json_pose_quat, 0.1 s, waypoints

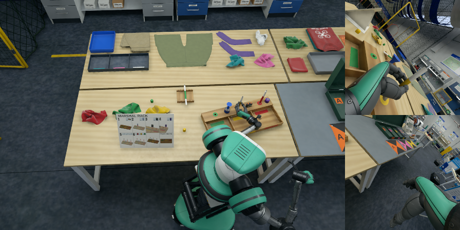R 450 -168 256, 0 0 -100, 100 0 0, 96, tips 15 -12 123, 21 106 124, 4 106 125, -13 107 122, -28 104 102. L 425 530 138, 26 97 5, 97 -25 -6, 8, tips 17 -35 124, 24 -58 126, 5 -57 125, -11 -43 56, -22 -42 51. Base. Camera -443 -362 1725, 17 51 -84, 95 -31 0
{"right": {"position": [0.450, -0.168, 0.256], "rotation": [0.000, 0.707, 0.707, 0.001], "gripper": 0.096, "thumb": [0.015, -0.012, 0.123], "index": [0.021, 0.106, 0.124], "middle": [0.004, 0.106, 0.125], "ring": [-0.013, 0.107, 0.122], "little": [-0.028, 0.104, 0.102]}, "left": {"position": [0.425, 0.530, 0.138], "rotation": [0.459, -0.559, -0.403, -0.561], "gripper": 0.008, "thumb": [0.017, -0.035, 0.124], "index": [0.024, -0.058, 0.126], "middle": [0.005, -0.057, 0.125], "ring": [-0.011, -0.043, 0.056], "little": [-0.022, -0.042, 0.051]}, "base": [0.000, 0.000, 0.000]}

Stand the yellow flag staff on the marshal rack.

{"right": {"position": [0.451, -0.168, 0.256], "rotation": [0.000, 0.707, 0.707, 0.000]}, "left": {"position": [0.425, 0.530, 0.130], "rotation": [0.458, -0.561, -0.404, -0.559], "gripper": 0.000, "thumb": [0.018, -0.055, 0.116], "index": [0.022, -0.046, 0.121], "middle": [0.005, -0.048, 0.121], "ring": [-0.010, -0.042, 0.056]}}
